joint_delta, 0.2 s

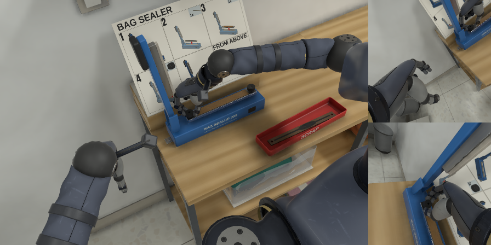R joints 85 12 -86 83 67 -60 30, 580 95 89, 0 0 -100, 71 71 0, 19, tips 14 31 124, 24 65 125, 6 64 124, -10 41 59, -21 40 53. L joints 91 96 -72 136 79 -75 42, 398 357 184, 0 0 -100, -100 0 0, 70, tips 15 -5 124, 24 -89 125, 7 -89 125, -10 -40 66, -21 -39 60. Torso joints 579. Base. Camera -74 310 810, 64 -19 -74, -41 -90 -12

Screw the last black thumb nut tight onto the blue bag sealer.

R494461502523358369791485t502506499i500497500m500499500r500501498l500501499 L499501499500499502499501t500500500i500501500m500501500r500500500l500500499 B500500500
